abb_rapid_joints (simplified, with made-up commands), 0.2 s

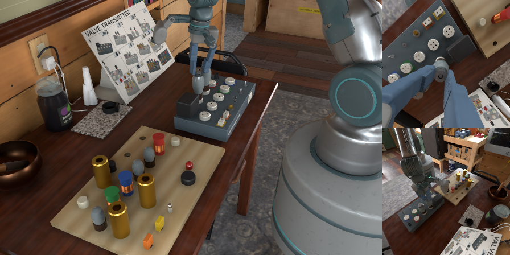R joints 16 34 101 7 42 21, 578 -138 177, 6 7 -100, 67 74 9, 24. Torso joints 184. Camera -32 693 696, 48 -64 -59, -80 -60 0
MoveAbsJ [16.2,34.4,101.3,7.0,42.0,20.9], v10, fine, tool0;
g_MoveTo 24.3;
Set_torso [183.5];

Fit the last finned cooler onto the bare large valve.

MoveAbsJ [16.2,34.5,101.5,7.1,41.7,20.9], v10, fine, tool0;
g_MoveTo 16.4;
